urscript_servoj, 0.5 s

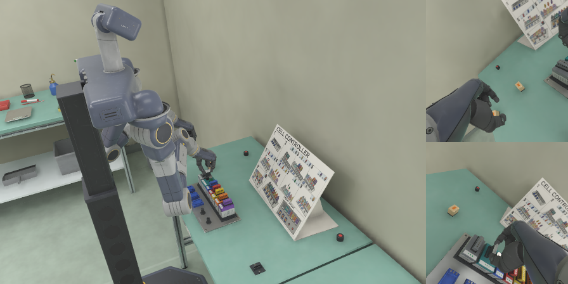R joints -29 10 -38 98 -27 -89 62, 332 81 114, -1 0 -100, 100 3 -1, 9, tips 15 30 124, 15 64 125, 7 45 62, -10 43 56, -22 42 51. L joints -24 -26 53 122 37 -71 -26, 328 322 142, 1 0 -100, -100 9 -1, 17, tips 15 -24 124, 15 -69 125, 7 -44 74, -10 -40 66, -21 -39 60. Torso joints 681. Base. Camera -68 -1171 986, 29 82 -49, 92 -38 -9
servoj([-0.5003, 0.1694, -0.6681, 1.7106, -0.4661, -1.5529, 1.0848]) # right
rq_move(231) # right
set_thumb([0.015, 0.030, 0.124]) # right
set_index([0.015, 0.064, 0.125]) # right
set_middle([0.007, 0.045, 0.062]) # right
set_ring([-0.010, 0.043, 0.056]) # right
set_little([-0.022, 0.042, 0.051]) # right
servoj([-0.4133, -0.4528, 0.9187, 2.1262, 0.6466, -1.2307, -0.4584]) # left
rq_move(210) # left
set_thumb([0.015, -0.024, 0.124]) # left
set_index([0.015, -0.069, 0.125]) # left
set_middle([0.007, -0.044, 0.074]) # left
set_ring([-0.010, -0.040, 0.066]) # left
set_little([-0.021, -0.039, 0.060]) # left
set_torso([0.681])
set_base([0.000, 0.000, 0.0000])

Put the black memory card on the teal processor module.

servoj([-0.4935, 0.1569, -0.6661, 1.7084, -0.4728, -1.5335, 1.0815]) # right
rq_move(255) # right
set_thumb([0.016, 0.044, 0.119]) # right
set_index([0.017, 0.049, 0.120]) # right
set_ring([-0.010, 0.043, 0.055]) # right
set_little([-0.021, 0.041, 0.052]) # right
rq_move(209) # left
set_thumb([0.016, -0.025, 0.125]) # left
set_middle([0.007, -0.043, 0.074]) # left
